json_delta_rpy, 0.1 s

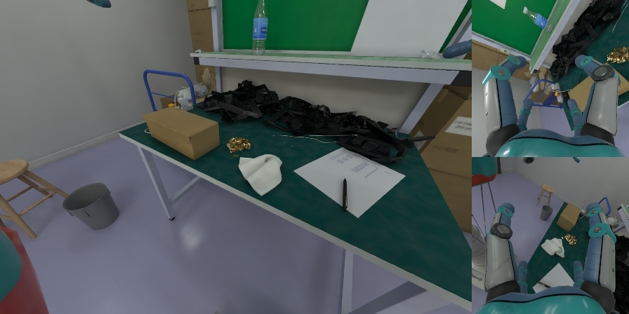R 445 -68 373, -22 91 -35, 93 9 -35, 126, tips 0 -73 123, 72 0 123, 0 72 123, -72 0 123. L 394 495 474, 95 6 -31, -1 -97 -23, 97, tips 0 56 124, 54 0 123, 0 -54 123, -54 0 123. Camera 150 47 355, 68 44 -59, 54 -84 0

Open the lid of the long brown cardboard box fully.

{"left": {"position": {"x": 4.8, "y": 3.8, "z": -23.0}, "rotation": {"roll": 1.9, "pitch": 0.7, "yaw": -1.6}, "grip": 0.72, "thumb": {"thumb_x": 0.0, "thumb_y": 4.6, "thumb_z": 0.0}, "index": {"index_x": -4.1, "index_y": 0.0, "index_z": 0.0}, "middle": {"middle_x": 0.0, "middle_y": 4.1, "middle_z": 0.0}, "ring": {"ring_x": 4.1, "ring_y": 0.0, "ring_z": 0.0}}}
